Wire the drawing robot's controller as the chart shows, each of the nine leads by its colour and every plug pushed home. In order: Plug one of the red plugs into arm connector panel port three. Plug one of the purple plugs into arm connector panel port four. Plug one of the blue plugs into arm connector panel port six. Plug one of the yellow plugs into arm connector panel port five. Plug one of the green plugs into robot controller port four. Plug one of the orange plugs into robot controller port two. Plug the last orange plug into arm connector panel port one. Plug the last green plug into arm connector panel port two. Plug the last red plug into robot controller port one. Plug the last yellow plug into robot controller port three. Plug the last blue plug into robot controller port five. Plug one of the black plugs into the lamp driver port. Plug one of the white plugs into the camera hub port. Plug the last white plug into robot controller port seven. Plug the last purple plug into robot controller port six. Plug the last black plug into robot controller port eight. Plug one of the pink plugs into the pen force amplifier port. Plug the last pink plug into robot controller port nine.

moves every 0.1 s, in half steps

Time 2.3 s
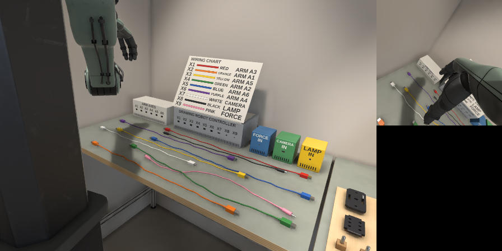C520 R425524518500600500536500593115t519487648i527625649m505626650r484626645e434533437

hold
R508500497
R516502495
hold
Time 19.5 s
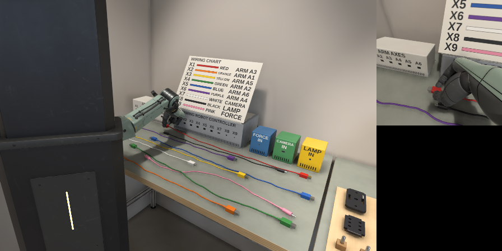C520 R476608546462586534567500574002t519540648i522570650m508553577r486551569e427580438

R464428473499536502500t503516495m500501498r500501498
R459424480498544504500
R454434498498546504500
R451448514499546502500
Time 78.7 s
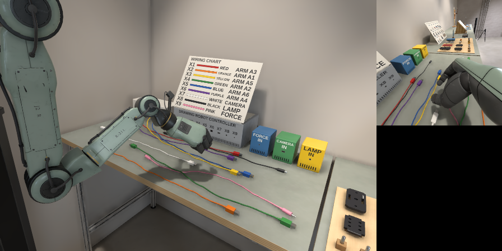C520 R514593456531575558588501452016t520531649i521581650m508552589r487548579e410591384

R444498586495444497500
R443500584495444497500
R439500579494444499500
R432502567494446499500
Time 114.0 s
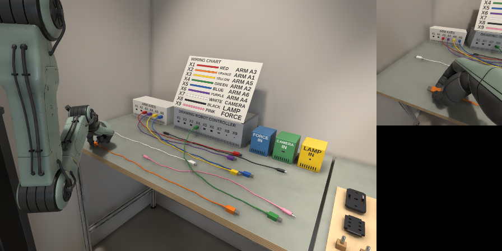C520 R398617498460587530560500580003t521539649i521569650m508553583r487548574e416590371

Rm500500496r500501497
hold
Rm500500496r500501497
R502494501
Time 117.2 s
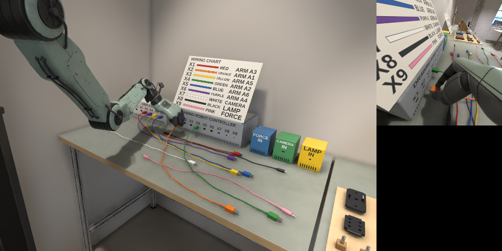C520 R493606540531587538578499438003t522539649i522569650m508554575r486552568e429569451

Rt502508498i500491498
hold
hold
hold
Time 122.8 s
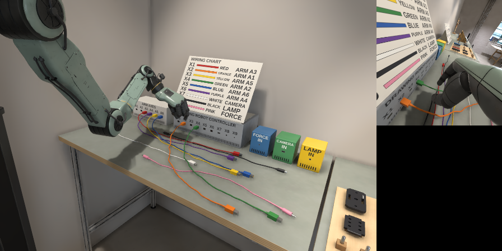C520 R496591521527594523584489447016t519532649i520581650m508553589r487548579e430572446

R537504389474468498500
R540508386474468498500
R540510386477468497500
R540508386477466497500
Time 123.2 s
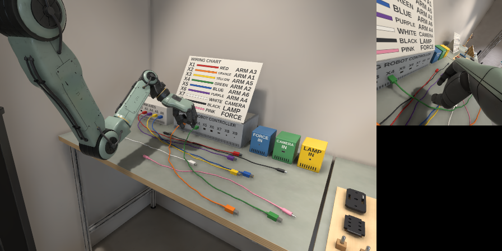C520 R504592495523597512594481473016t519532649i520581650m508553589r487548579e430583426

R540506386475466497500
R539508385475468497500
R538508387477468497500
R538508387476468499500
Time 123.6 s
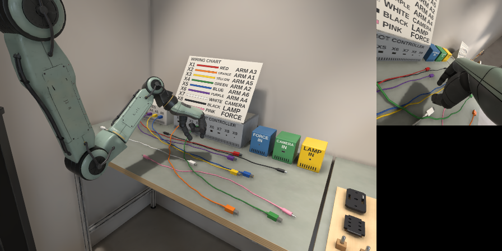C520 R513594469522597500597478503016t519532649i520581650m508553589r487548579e427589407

R538508387474468498500
R537508389477468497500
R535508392477468497500
R533508396477470497500
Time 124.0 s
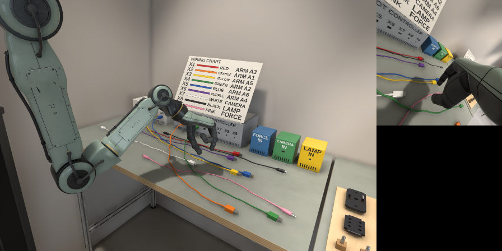C520 R521596444525596488593480531016t519532649i520581650m508553589r487548579e422591394

R532508398479472498500
R533508402479472498500
R533506402479472497500
R531508401479472498500
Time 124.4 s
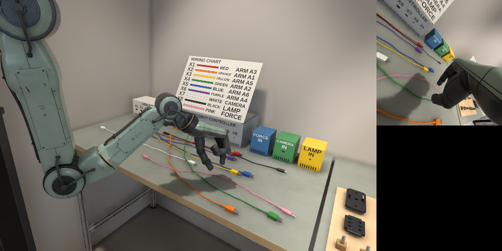C520 R528597422529593480583485554016t519532649i520581650m508553589r487548579e419591390

R532510400477470497500
R533512401477470497500
R531518406479472498500
R524528420480476499500
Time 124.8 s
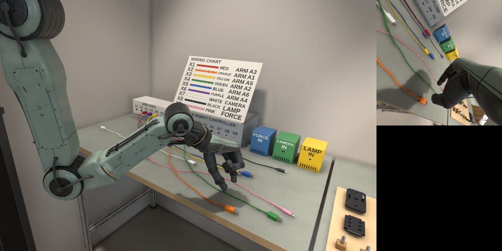C520 R535601400536589473569495573016t519532649i520581650m508553589r487548579e422591388

R518534440483480498500
R511536465489486499500
R505532485493494501500
R500518496496498500500
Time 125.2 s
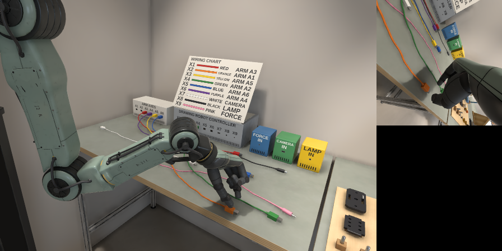C520 R537608393539587469562500579016t519532649i520581650m508553589r487548579e422591387

hold
hold
hold
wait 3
R496506504495498493500t500501500i500498500
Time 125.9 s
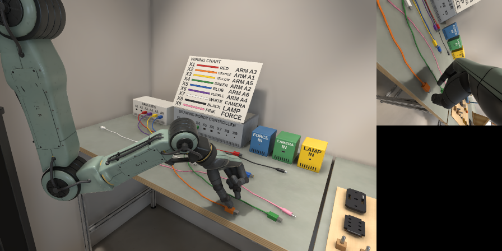C520 R537608393539587469562500579016t519532649i520581650m508553589r487548579e422591388

R490516511488496483500t500504499i500496499
R484526514481496475500t500501500i500499500
R482530514480496472500
R487530509486496480500
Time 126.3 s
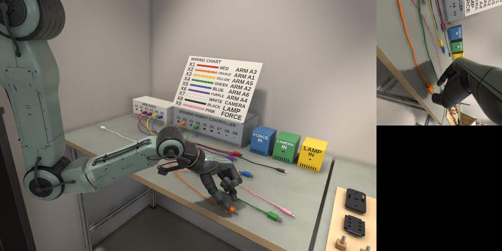C520 R535612395553575461559500580014t519533649i520579650m508553589r487548579e408591388

R494528504492498489500
R499522502
R499516502
R500508500
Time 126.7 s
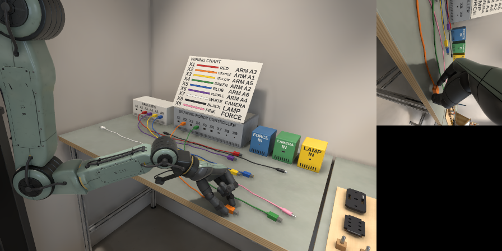C520 R535617396557571458559500581014t519533649i520580650m508553589r487548579e403591387

hold
hold
Rt500502500i500498500
Rt500505500i500495500
hold
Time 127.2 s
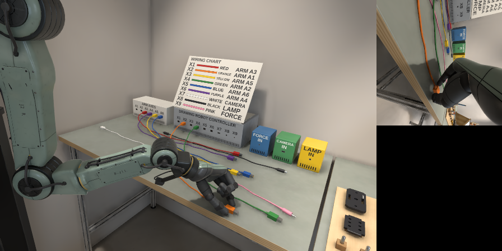C520 R535617396557571459559500581011t519535649i520578650m508553589r487548579e403591387

Rt500504500i501494500
Rt500504500i501494500
Rt500504500i501494500
R500502500500500500500t500504500i501493500
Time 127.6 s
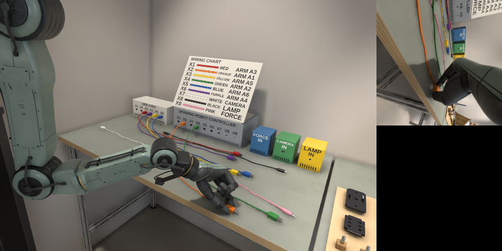C520 R535617396557571459559500581004t520539649i521574651m508553589r487548579e403591387

Rt500503499i501495498
Rt501509497i502489496m500500497r500501498
Rt502515495i503484494m500499496r500500496
Rt502516494i503483494m500500496
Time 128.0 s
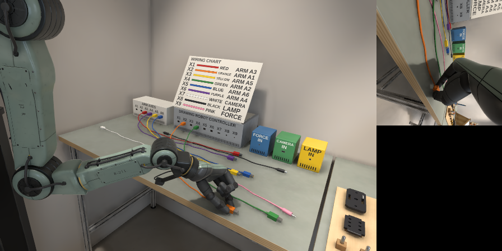C520 R535617396557571459559500581002t520541648i521572650m508552587r487549577e403591387

Rm500500496r500500497
Rt501515495m500500496r500500497
Ri503483494m500500496r500500497
Rm500500496r500501497
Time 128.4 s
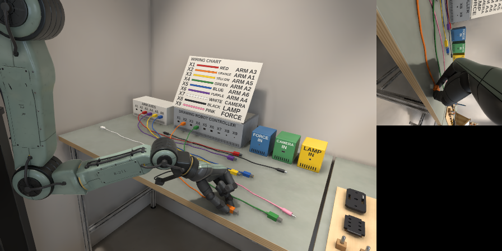C520 R535617396557571459559500581002t519541648i521572650m508553582r487548573e403591387

R500500500m500500496r500501497
R501486503
R504466506m500501497r500501497
R509440518t502510497i501488496
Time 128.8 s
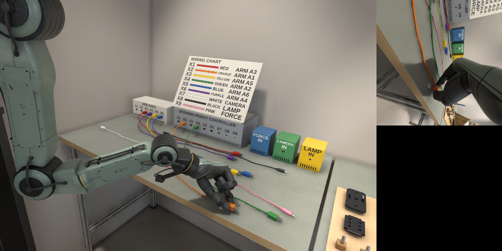C520 R535614396557571459559500581002t519541648i522571650m508553578r487550570e404591387

R508426529500496500500t502506499i501492498m500501498r500501498
R500416545500492500500i501492498r500502499
R490416557500488500500t501508498
R470428570500482500500t501510497i501490497
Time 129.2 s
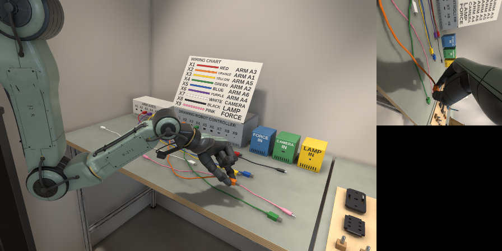C520 R535596406560570462554500584004t520540648i522571650m508554576r486552568e412592388

R450446578501478503500t502512496i502488496
R440466586502476501500t502513496i502487495
R433484592502474501500t502515496i502485495
R428494596500474500500t502516495i502484494
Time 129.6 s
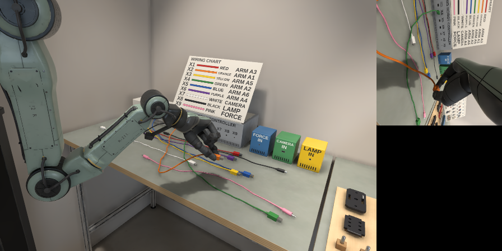C520 R522587425565571473538500592003t520540648i521571650m508554576r486552568e410592386

R427500598502474501500i503484495
R426502600501472503500t503516495
R426502600501472503500
R429500599502474501500
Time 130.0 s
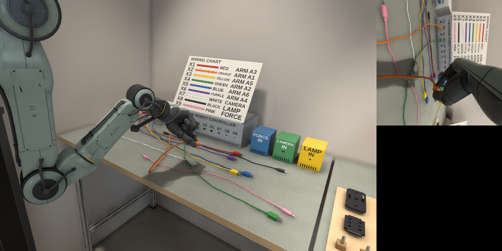C520 R506587448569571486519501598002t520541648i522571650m508554576r486552568e408591383

R429500599502474501500
R426502600502472501500
R426502600502472501500
R429502599501472503500
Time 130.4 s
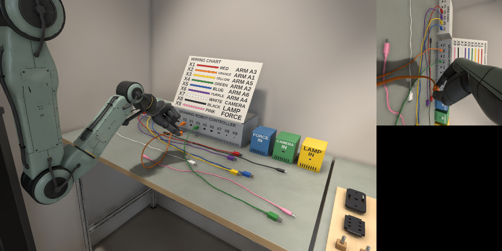C520 R490587470571570499500501600002t520541648i522571650m508554576r486552568e411591384

R429502599503472504500
R429500599504472502500
R429500599502472501500
R428500601501472503500
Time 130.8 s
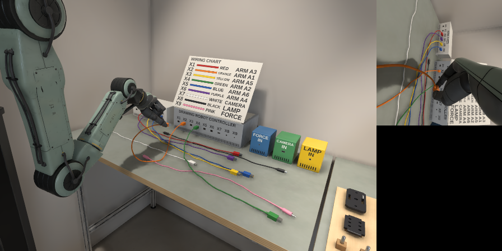C520 R475587493569571514480500598002t520541648i522571650m508554576r486552568e416592391

R428502601501472503500
R428502601502472501500
R429500599502472501500
R429500599501472503500
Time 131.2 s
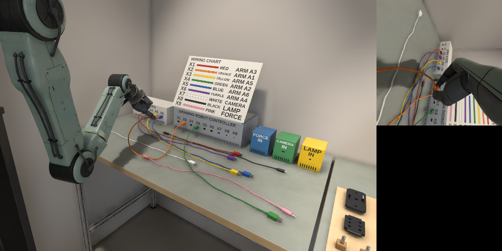C520 R459587515565571527461501592002t520541648i522571650m508554576r486552568e418590404

R429500599501474503500
R430500601502474501500
R430500601502472501500
R429500599503472504500
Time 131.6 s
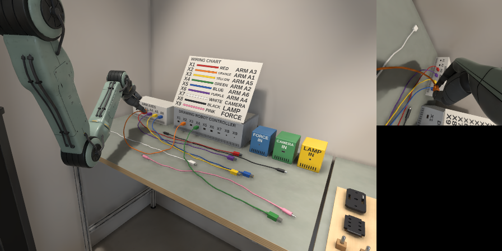C520 R443587538558572539444501583002t520541648i522571650m508554576r486552568e419586420

R431500600503472504500
R431502600502472501500
R431504600502472501500
R433512596502472501500t504516495
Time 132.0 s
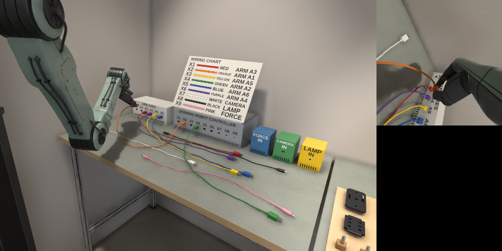C520 R427587561549572549429500570002t520541648i522571650m508554576r486552568e418579436

R437522592501474503500
R450538584501478503500
R461550579504484502500
R478554572504488502500
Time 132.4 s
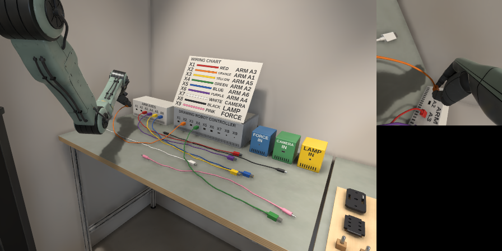C520 R415595580540572556419500558003t521541648i522571650m508554576r486552568e416571450

R493552564
R509546554502496501500
R517534542
R518520527
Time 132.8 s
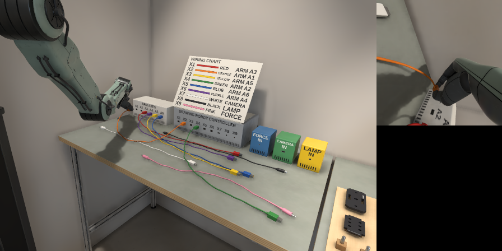C520 R416605592538572558417500556003t521541648i522571650m508554576r486552568e417562460

hold
hold
Rt503511497i501489496
Rt502507498i500493498
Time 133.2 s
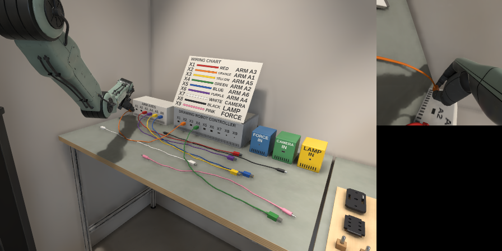C520 R417606594538572558417499555003t521541648i522571650m508554576r486552568e418561461

hold
hold
hold
R500500500
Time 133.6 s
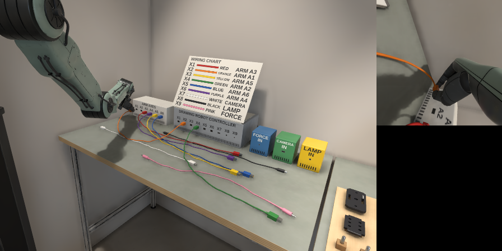C520 R417606594538572558417499555003t521540648i521572651m508554576r486552568e418561461

R503502504504502500500
R505502507509502500500
R506504505510502498500
R506504505510504498500
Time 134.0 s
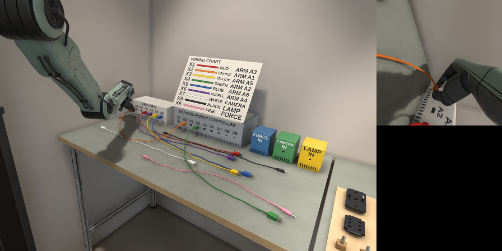C520 R418606595539569561417497556003t521540648i521572651m508554576r486552568e418562460

R504504506505502498500t500507499m500500501r500499500
R504500506
R504498506
R504500504
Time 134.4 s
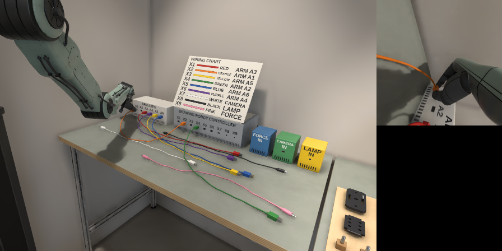C520 R419606597540567563418496557003t521540649i521572651m508554576r486551568e418561460

R504500504
hold
R504498502
Rt501508497i502491497
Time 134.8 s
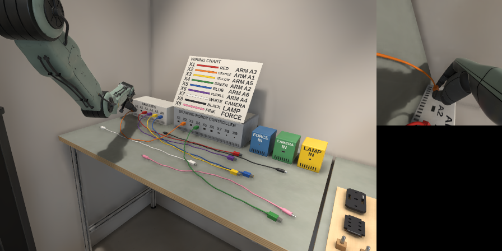C520 R419607597540567563418496557003t521540649i521572651m508554576r486551568e418561461

Ri501492498
Rt500509497i501490497
Ri501491498
Rt501514496i502485495m500500501r500500501
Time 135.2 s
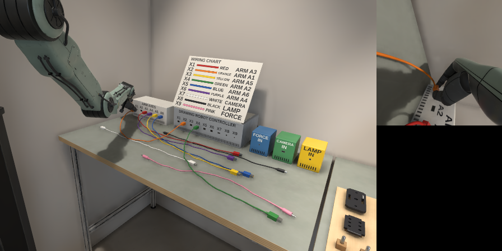C520 R419607597540567563418496557003t521541648i521572651m508554576r486551568e418561461

Rt502521493i504478492
R503500504500498500500t503525491i505475489m499500500
Rt503527490i505472488m500500499r500500499
R504500504502498501500t503530488i504470486
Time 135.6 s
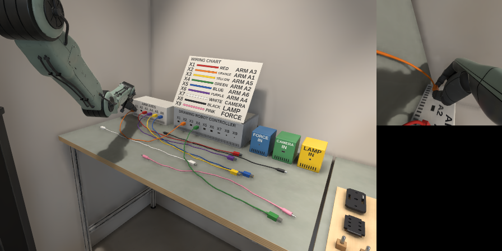C520 R419606597540567563417496556002t521541648i525570650m508554577r486551568e419560462

R507500508
R511500510500496500500
R513500511
R512500512501496498500
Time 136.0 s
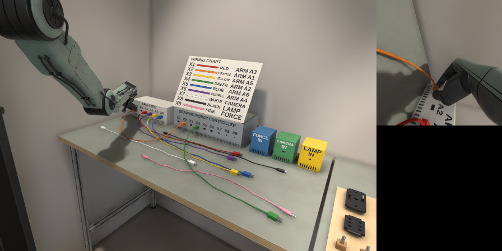C520 R420606598538567564416496554002t521541648i522570650m509554576r486551567e420559463

R513500513501496498500
R515500514
R515500514500498500500
R514500512
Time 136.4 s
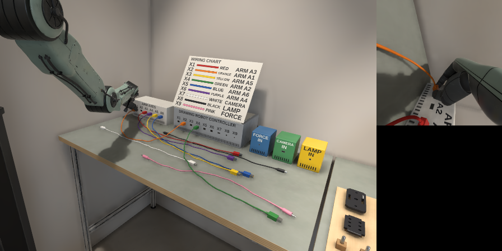C520 R421606599536567565415496552002t522541648i522570650m509554576r486551567e421556465

R516500512503498499500
hold
hold
R506500505t500522492i504476491
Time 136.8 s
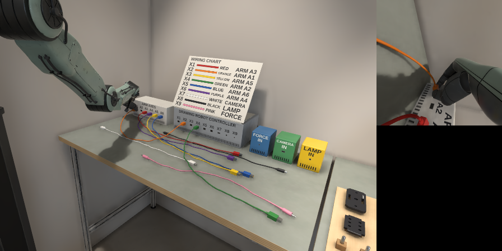C520 R421606600535567565414496551001t522542648i522571650m509554576r486551567e421556465

R498500499500500500500t500508498i501492498
R496500498t500499500i499500500
Ri500500499
Rt500499500i500500499
